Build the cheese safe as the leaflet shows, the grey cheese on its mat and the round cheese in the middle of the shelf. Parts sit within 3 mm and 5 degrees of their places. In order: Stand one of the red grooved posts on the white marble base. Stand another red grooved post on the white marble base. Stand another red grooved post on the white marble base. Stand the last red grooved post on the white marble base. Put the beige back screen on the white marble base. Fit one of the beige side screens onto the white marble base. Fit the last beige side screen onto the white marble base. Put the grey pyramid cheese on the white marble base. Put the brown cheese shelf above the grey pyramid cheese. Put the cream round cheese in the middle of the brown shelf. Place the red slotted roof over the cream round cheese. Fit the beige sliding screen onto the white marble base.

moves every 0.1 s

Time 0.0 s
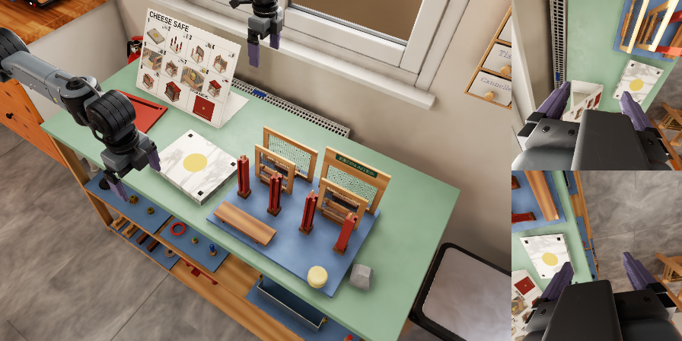C552 R431679380500600500444500417094e356627430 L504664482500600501443501418094e429623527

hold
B500499502
B500496507
B500491513
B500487520
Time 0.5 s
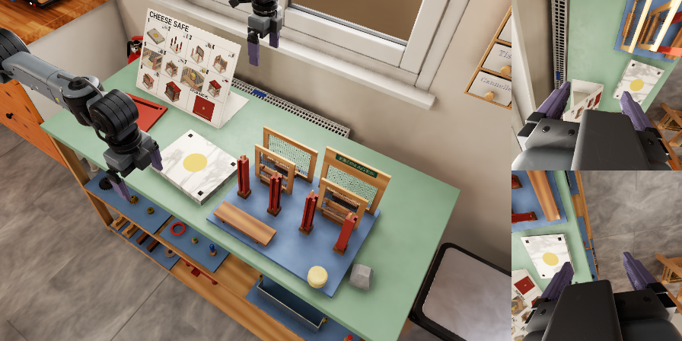C552 R433679380500600500445500416094e357627429 L504664484500600501445501416094e428623527

B501483527
B501479534
B501475539
B502471545
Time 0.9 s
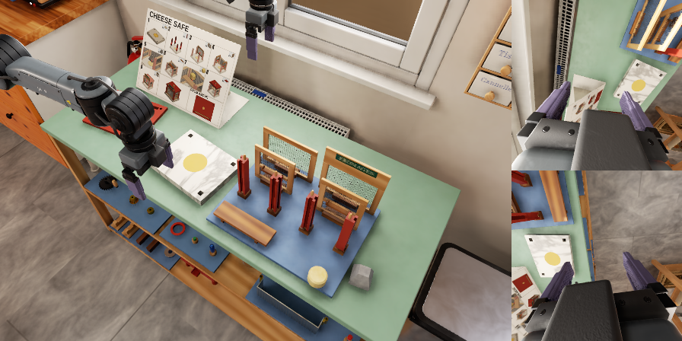C552 R441679381500600500454500411094e360627423 L501664491500600501454501411094e421623527

B502467551
B502464556
B503461561
B503458565
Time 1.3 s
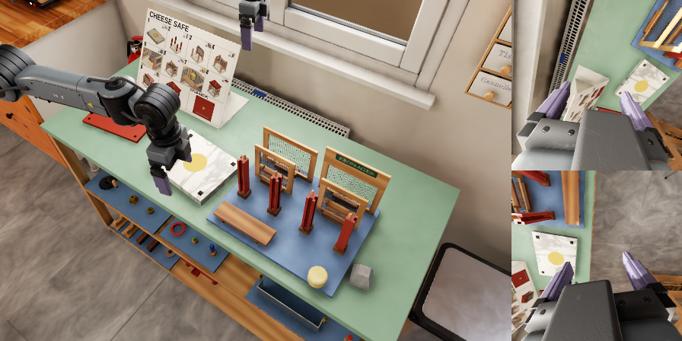C552 R452679385500600500467500406094e367627413 L496664502500600501467501406094e410623526

B503456569
B504454573
B504452576
B504450579
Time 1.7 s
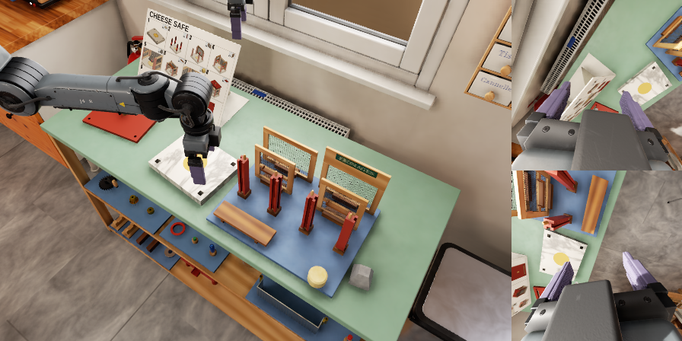C552 R470679394500600500491500400094e379627402 L484664519500600501491501400094e396623522

B505449581
B505447583
B505447583
B505447583
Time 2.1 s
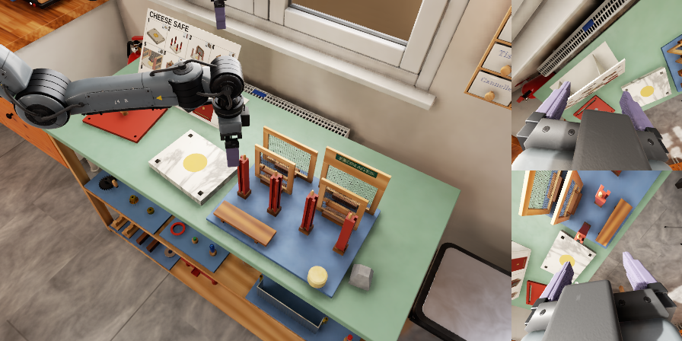C552 R483679406500600500513500401094e396627392 L470664531500600501513501401094e382623513

B505447583
B504447583
B504448582
B505449580
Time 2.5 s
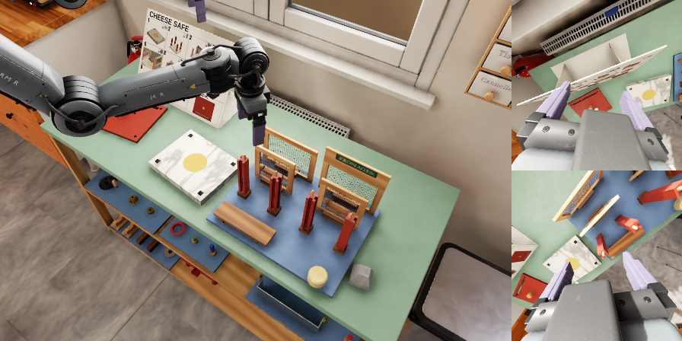C552 R496679425500600500541500409094e414627388 L448664541500600501541501409094e370623501

B505451578
B504453575
B503455572
B503457568
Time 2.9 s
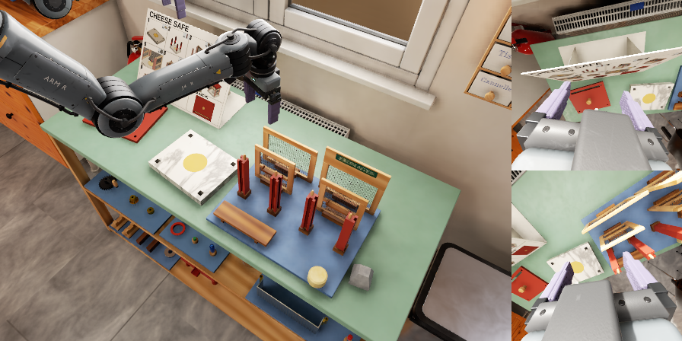C552 R502679443500600500561500421094e431627388 L428664545500600501561501420094e362623488

B503459564
B503462559
B502465554
B502469549
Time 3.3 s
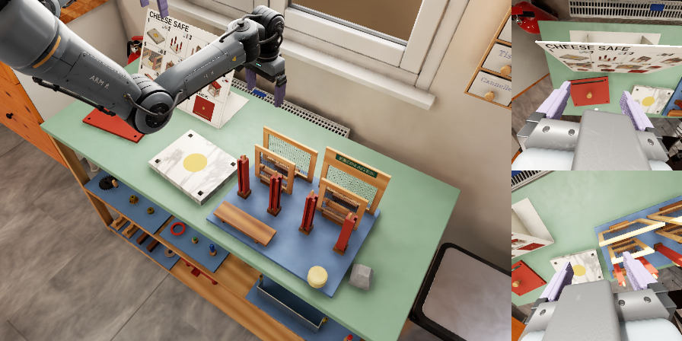C552 R504679458500600500574500433094e444627390 L413664544500600500574501433094e358623476

B502473543
B501477537
B500480531
B500484525
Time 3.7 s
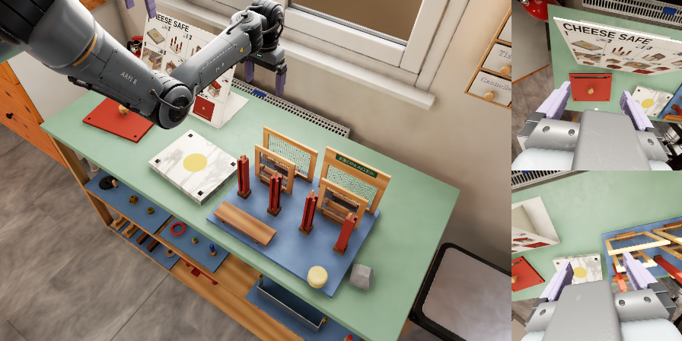C552 R504679467500600500582500442094e452627393 L403664542500600500581501442094e357623468

B501488518
B501493512
hold
hold
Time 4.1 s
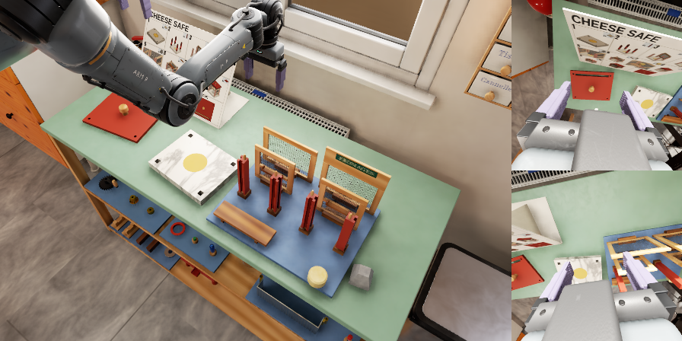C552 R504679471500600500584500446094e455627395 L400664542499600500584501445094e357623466

hold
hold
R499501495
R497502489500500500495
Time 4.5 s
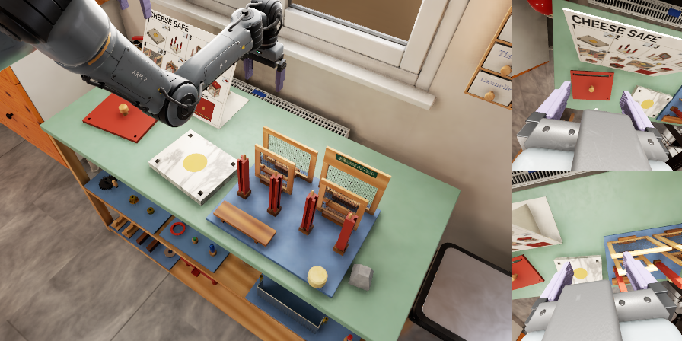C552 R504679471500600500584500446094e454628394 L400664542499600500584501445094e357623466

R495503482
R494504478500500500490
R493505472
R491506466500501500496
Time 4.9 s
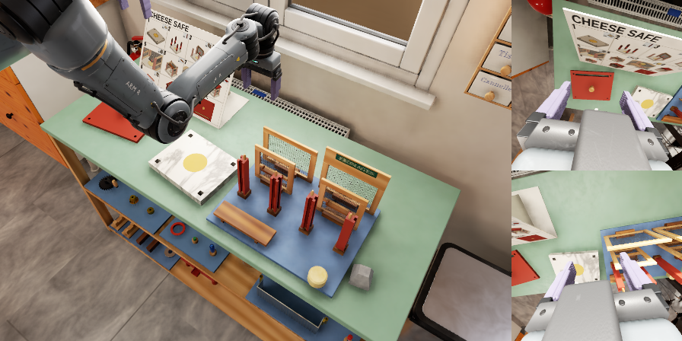C552 R501681460500600500584500446084e450632386 L400664542499600500584501445094e357623466

R490507464
R490506465499500500495
R491505464499500500500
R491506463500501500495
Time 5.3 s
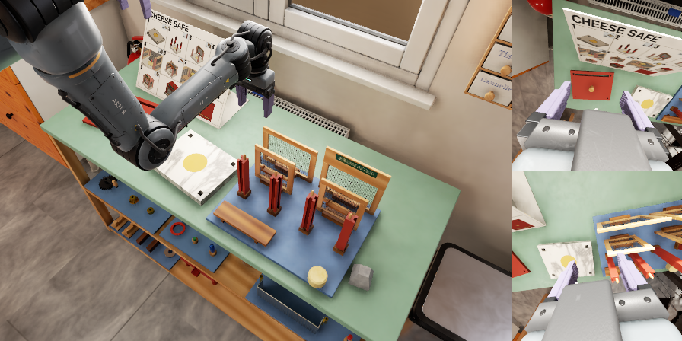C552 R497683445500600500584500445075e442637373 L400664542499600500584501445094e357623466

R491507463
R491507464500500500495
R490506464
R489506466499501501497
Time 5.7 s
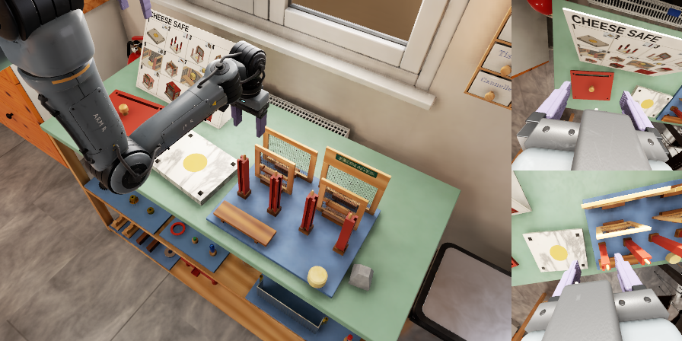C552 R493686428500600500583500444065e433639360 L400664542499600500584501445094e357623466

R491505470
R493504475
R494503481
R496503487
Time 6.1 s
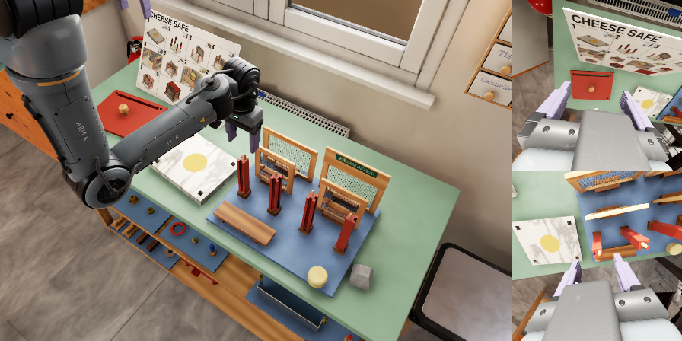C552 R490688418500600500583500444062e426639353 L400664542499600500584501445094e357623466

R499501494
R500500498500500500497
hold
hold
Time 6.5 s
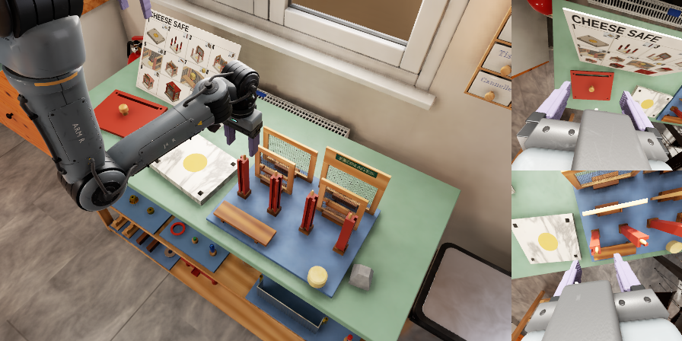C552 R489688415500600500583500444062e424639352 L400664542499600500584501445094e357623466

R500500500500500500497
R500500500500500500497
hold
hold
R500505501
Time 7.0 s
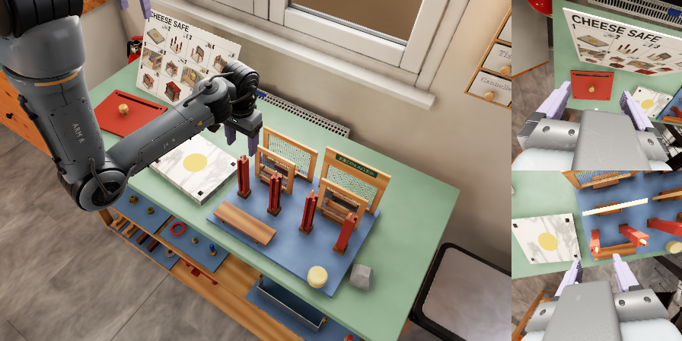C552 R489688415500600500583500444059e424639352 L400664542499600500584501445094e357623466

R499510502500500500497
R499514502
R499517502500500499496
R499522501
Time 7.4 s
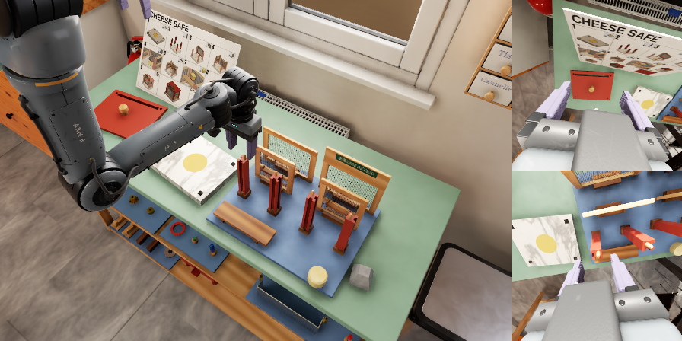C552 R489694416500600500583500444052e425639352 L400664542499600500584501445094e357623466

R500526500500500500495
R500529500501500500500
R500528501501500500497
R499525500
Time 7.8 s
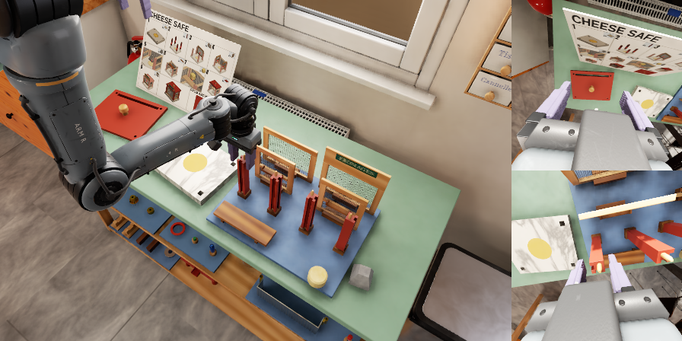C552 R489705416500600500583500444044e425639353 L400664542499600500584501445094e357623466

R500520499
R499515499
R499510500
R500505501
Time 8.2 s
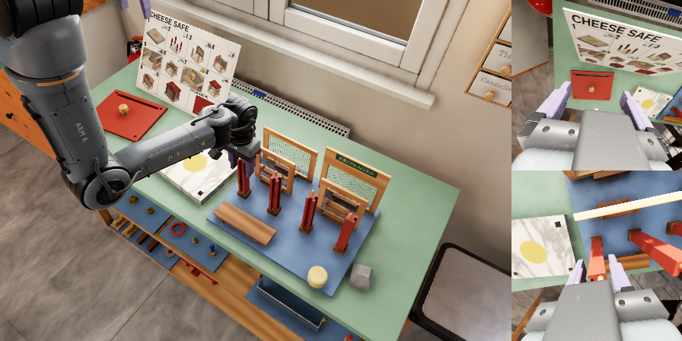C552 R488713416500600500583500444044e426639353 L400664542499600500584501445094e357623466

R500501500500500499497
R500500500500500500497
hold
R500500500500500500500
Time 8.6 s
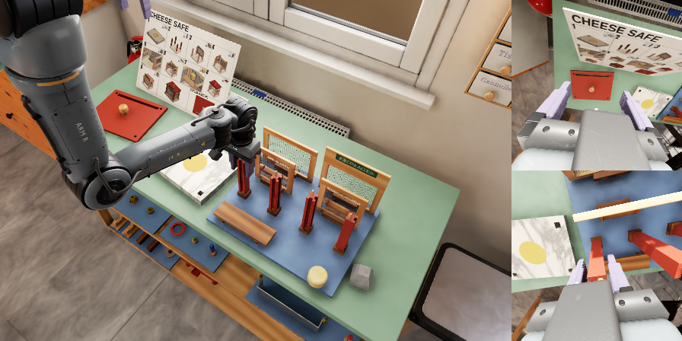C552 R488714416500600500583500444041e426639353 L400664542499600500584501445094e357623466

hold
hold
hold
R501500500500500500489
R502500500
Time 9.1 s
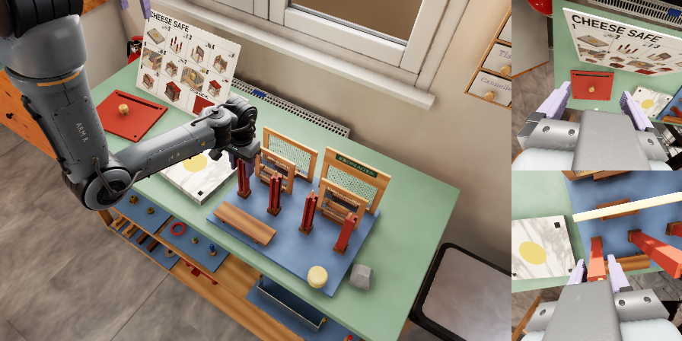C552 R488714416500600500583500444041e426639353 L400664542499600500584501445094e357623466

hold
hold
hold
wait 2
R500500500500500501470
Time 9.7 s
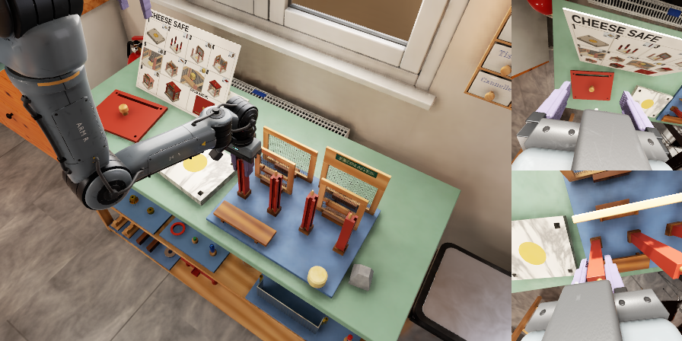C552 R489714416500600500583500444030e426639353 L400664542499600500584501445094e357623466

hold
hold
hold
hold
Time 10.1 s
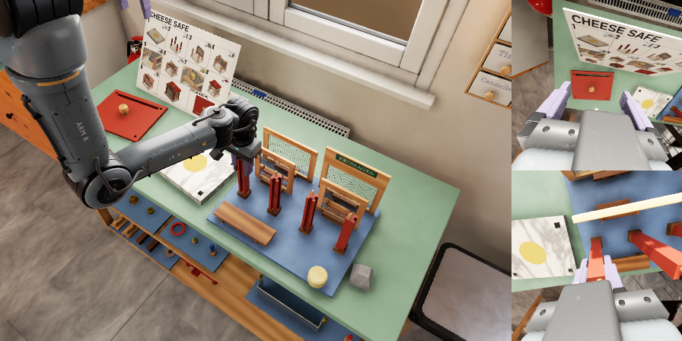C552 R489714416499600500583500444027e426639354 L400664542499600500584501445094e357623466

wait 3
R500497500
R500493500
R500490500
R500488500
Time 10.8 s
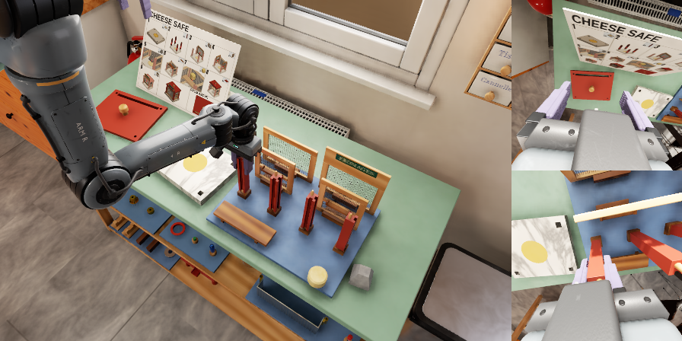C552 R489711416500600500583500444027e426639353 L400664542499600500584501445094e357623466

R501483500
R501480501
R499484506
R496489512500501500500
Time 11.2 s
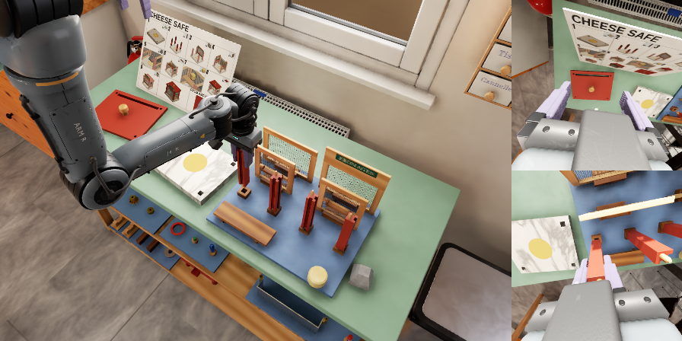C552 R489704417500600500583500444027e425639353 L400664542499600500584501445094e357623466

R494494517500502500500
R494497519500502500500
R493500520500502500500
R492501520500502500500
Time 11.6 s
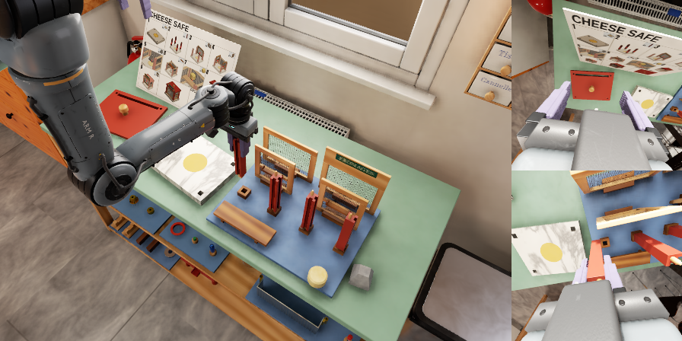C552 R486702425500600500581500441027e429639356 L400664542499600500584501445094e357623466

R492500520500502500500
R493499520500502500500
R493499520500502500500
R494499520500502500500
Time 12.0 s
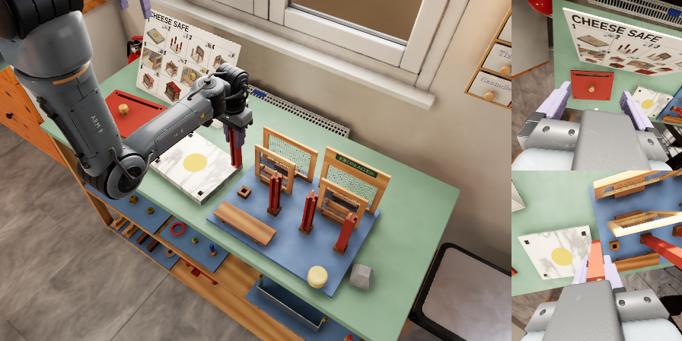C552 R483702433500600500579500439027e432639359 L400664542499600500584501445094e357623466

R494501520500502500500
R495502519501502500500
R496505514
R496508509500501500500
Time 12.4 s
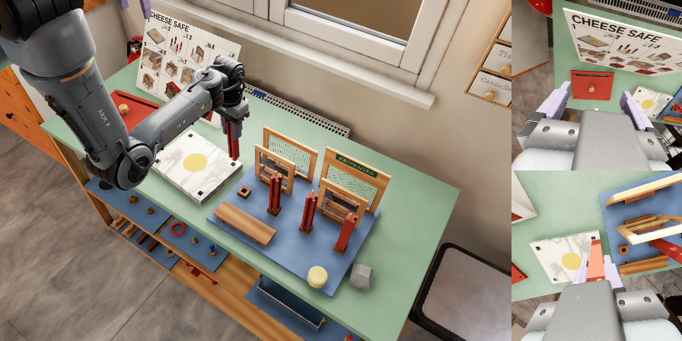C552 R480703442500600500577500437027e434639364 L400664542499600500584501445094e357623466

R497509505
R499507503
hold
R499501500
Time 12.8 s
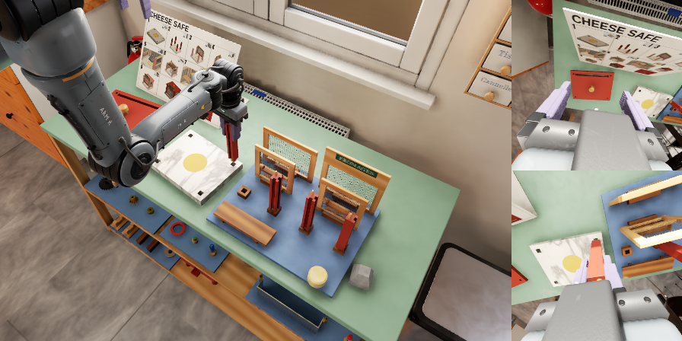C552 R480706443500600500577500436027e435639366 L400664542499600500584501445094e357623466

hold
hold
hold
R500501500
R500502500
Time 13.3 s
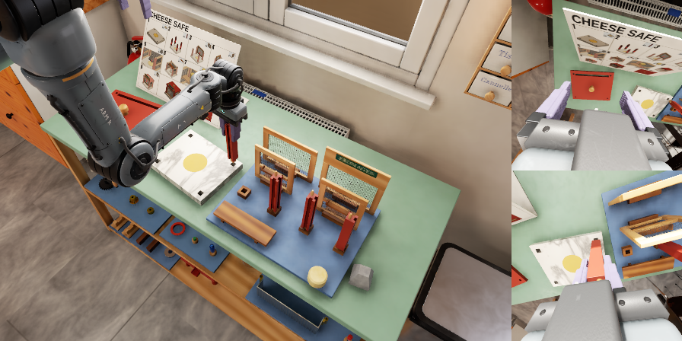C552 R479707443500600500577500436027e434639365 L400664542499600500584501445094e357623466

R499503500
R499504500500499500500
R499505501
R499505501
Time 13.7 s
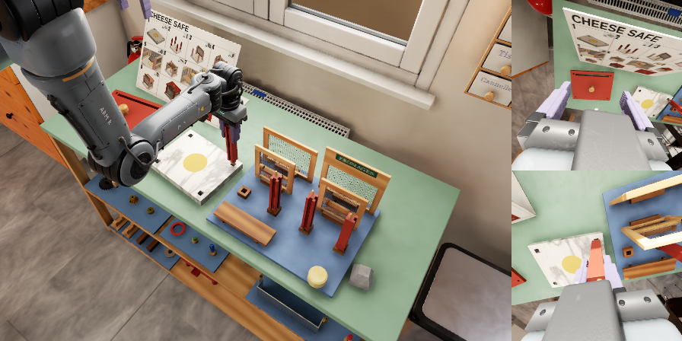C552 R479709443500600500578500437027e434639366 L400664542499600500584501445094e357623466

R499505500
R499504500500500501500
R500502500
hold
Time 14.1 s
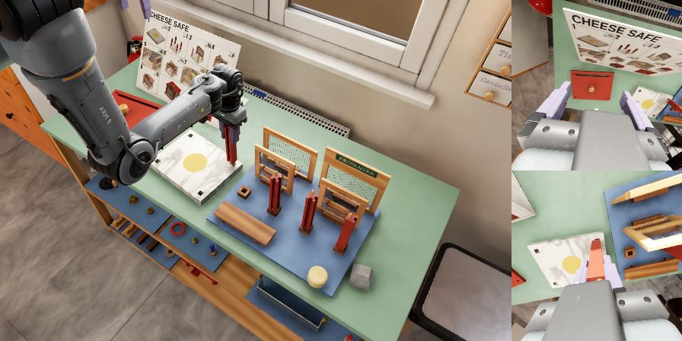C552 R479710443499600500578501437027e434639366 L400664542499600500584501445094e357623466

hold
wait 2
R501499500
R502499499
R502499500
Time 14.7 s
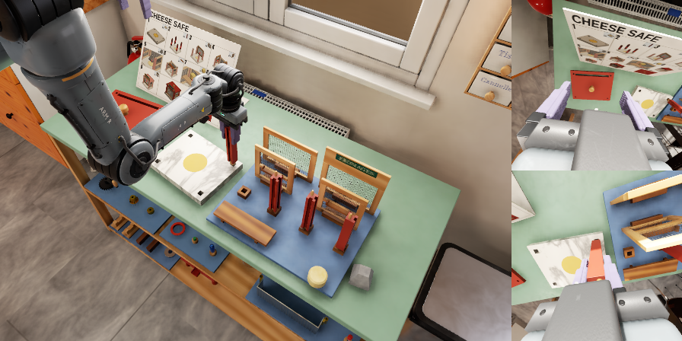C552 R479710443499600500578501437027e434639366 L400664542499600500584501445094e357623466

R501500500
hold
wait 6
R500501501
R500502501
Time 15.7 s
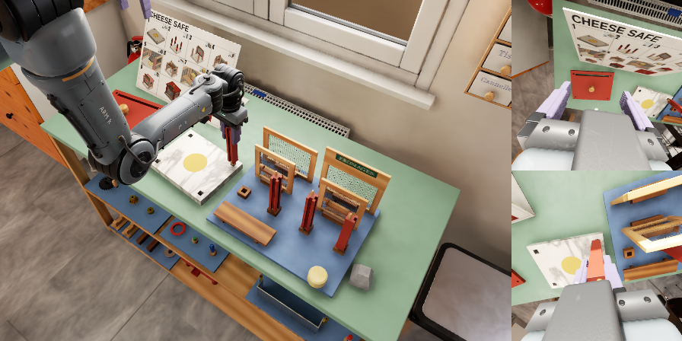C552 R479710443499600500578501437027e434639367 L400664542499600500584501445094e357623466

R500503501
R500504501
R500504500
R500504500
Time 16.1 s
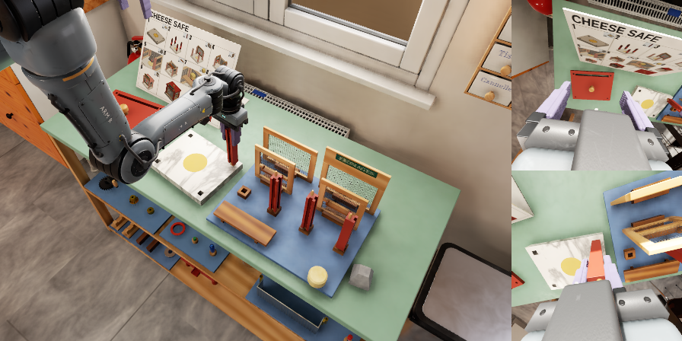C552 R479712444499600500578501437027e435639367 L400664542499600500584501445094e357623466

R500505500
R500505500
R500504500
R500503500
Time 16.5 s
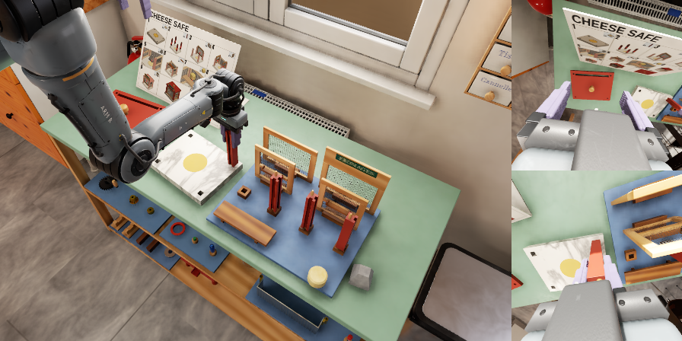C552 R479714444499600500578501437027e435639368 L400664542499600500584501445094e357623466

R500502500
R500502500
hold
hold
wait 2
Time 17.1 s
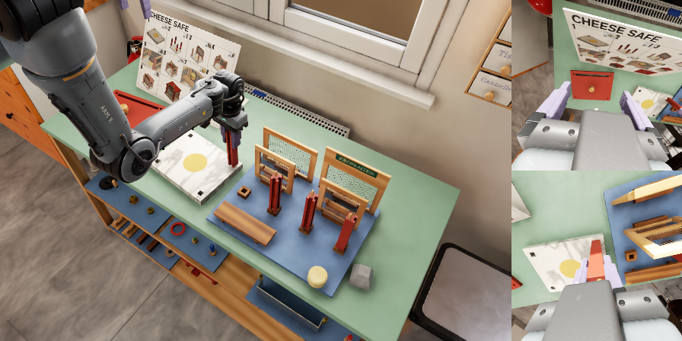C552 R479715444499600500578501437027e435639368 L400664542499600500584501445094e357623466

hold
hold
R499501500
R499502499
R499503499
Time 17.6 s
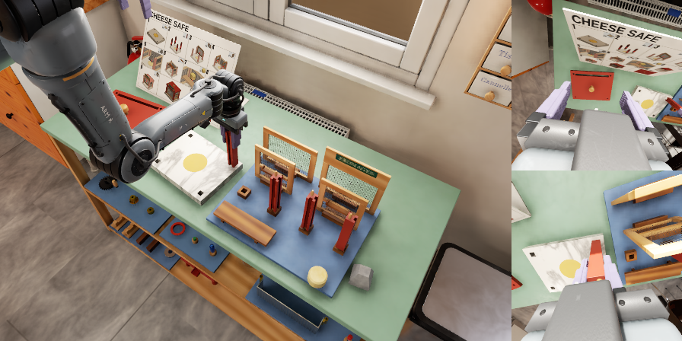C552 R479715444499600500578501437027e435639368 L400664542499600500584501445094e357623466

R499504500
hold
hold
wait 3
R500502499
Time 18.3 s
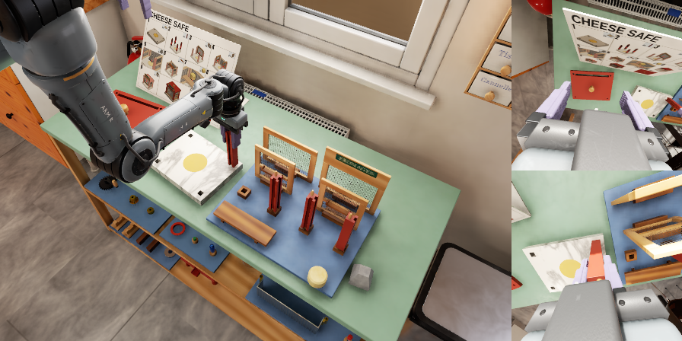C552 R479715444499600500578500437027e435638368 L400664542499600500584501445094e357623466

R500501500500500500522
hold
R500500500
hold
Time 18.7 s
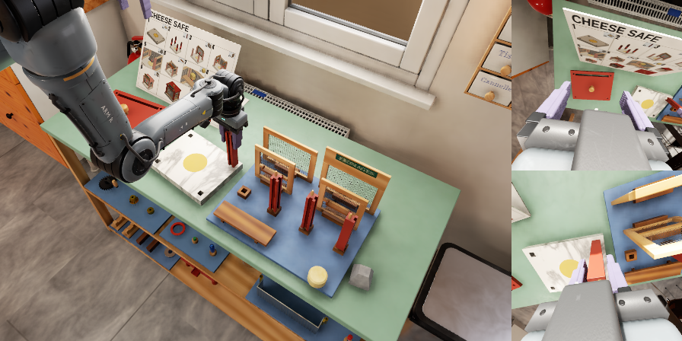C552 R479715444499600499578500437037e435639368 L400664542499600500584501445094e357623466

hold
hold
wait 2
R500495500
R500489499
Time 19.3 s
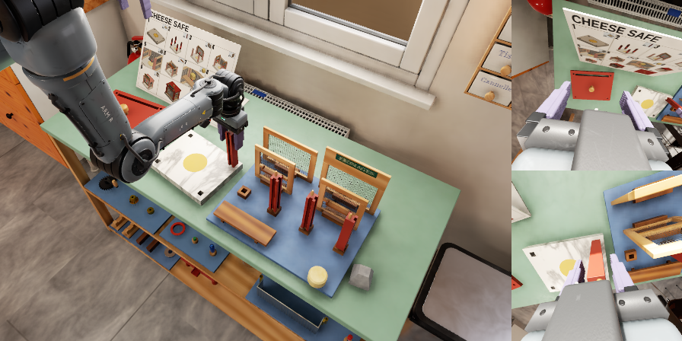C552 R479714444499600500578500437049e435639368 L400664542499600500584501445094e357623466

R501483499
R502478500
R501471501
R500466500
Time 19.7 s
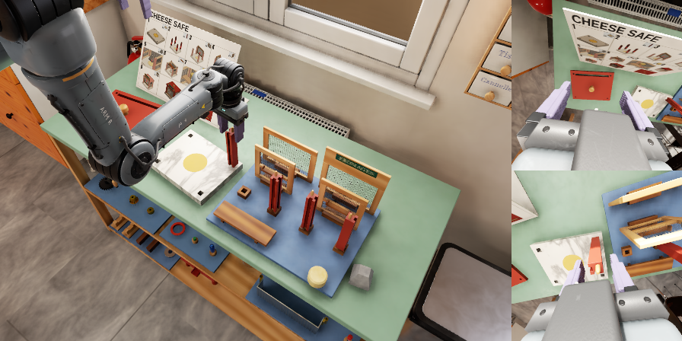C552 R480704444499600500578500437049e435639366 L400664542499600500584501445094e357623466

R502463497
R506465494500499500500
R512476485
R517488476500499500500
